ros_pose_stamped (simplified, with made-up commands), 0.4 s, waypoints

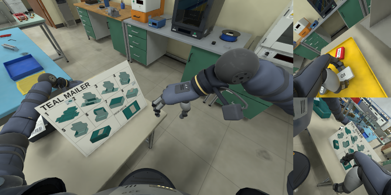R 331 -69 253, 0 0 -100, 14 99 -1, 66, tips 15 6 125, 23 87 125, 7 87 125, -10 40 66, -21 39 59. L 599 440 23, 0 0 -100, -85 53 0, 31, tips 15 -23 124, 24 -68 125, 7 -68 125, -10 -40 60, -21 -41 54. Base. Head 2 50. Camera 127 4 587, 64 3 -77, 4 -100 0
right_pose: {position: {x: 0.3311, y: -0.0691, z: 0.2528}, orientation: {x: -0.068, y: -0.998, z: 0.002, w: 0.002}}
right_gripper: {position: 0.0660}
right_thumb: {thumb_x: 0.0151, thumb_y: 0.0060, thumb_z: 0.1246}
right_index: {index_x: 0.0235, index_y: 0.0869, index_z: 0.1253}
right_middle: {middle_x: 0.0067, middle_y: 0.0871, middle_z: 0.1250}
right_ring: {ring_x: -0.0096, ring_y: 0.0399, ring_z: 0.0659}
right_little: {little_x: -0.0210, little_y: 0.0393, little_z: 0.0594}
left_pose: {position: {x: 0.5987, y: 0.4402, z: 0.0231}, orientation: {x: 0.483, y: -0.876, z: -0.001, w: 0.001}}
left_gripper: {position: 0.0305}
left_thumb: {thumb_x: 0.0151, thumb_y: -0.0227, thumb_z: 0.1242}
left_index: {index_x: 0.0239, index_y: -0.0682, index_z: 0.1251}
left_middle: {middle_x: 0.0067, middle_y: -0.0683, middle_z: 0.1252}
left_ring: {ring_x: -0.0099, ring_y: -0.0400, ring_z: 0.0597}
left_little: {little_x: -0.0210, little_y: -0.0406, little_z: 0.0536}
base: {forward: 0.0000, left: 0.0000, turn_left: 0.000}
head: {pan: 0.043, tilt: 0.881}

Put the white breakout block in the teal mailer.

right_pose: {position: {x: 0.3309, y: -0.0692, z: 0.2529}, orientation: {x: -0.068, y: -0.998, z: 0.002, w: 0.002}}
right_thumb: {thumb_x: 0.0151, thumb_y: 0.0060, thumb_z: 0.1242}
right_index: {index_x: 0.0238, index_y: 0.0874, index_z: 0.1256}
right_middle: {middle_x: 0.0067, middle_y: 0.0872, middle_z: 0.1250}
right_ring: {ring_x: -0.0097, ring_y: 0.0400, ring_z: 0.0657}
right_little: {little_x: -0.0216, little_y: 0.0393, little_z: 0.0596}
left_pose: {position: {x: 0.5827, y: 0.4367, z: 0.0932}, orientation: {x: 0.456, y: -0.890, z: -0.001, w: 0.000}}
left_gripper: {position: 0.0161}
left_thumb: {thumb_x: 0.0173, thumb_y: -0.0445, thumb_z: 0.1180}
left_index: {index_x: 0.0225, index_y: -0.0567, index_z: 0.1221}
left_middle: {middle_x: 0.0061, middle_y: -0.0566, middle_z: 0.1212}
left_ring: {ring_x: -0.0099, ring_y: -0.0413, ring_z: 0.0568}
left_little: {little_x: -0.0211, little_y: -0.0410, little_z: 0.0518}
